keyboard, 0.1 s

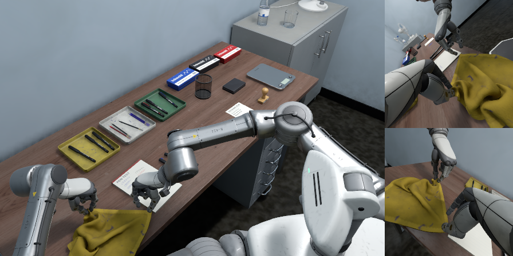R -133 873 622, -10 98 -19, -88 0 47, 12, tips 15 30 133, 17 71 136, 7 46 77, -11 43 68. L -306 868 601, 1 100 0, -77 1 -63, 0, tips 17 -43 133, 18 -60 134, 7 -49 68, -11 -46 61. Camera 935, 2 65 76, 100 -3 0

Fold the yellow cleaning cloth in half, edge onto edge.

R> a2 f3 q1 z14 L> r1
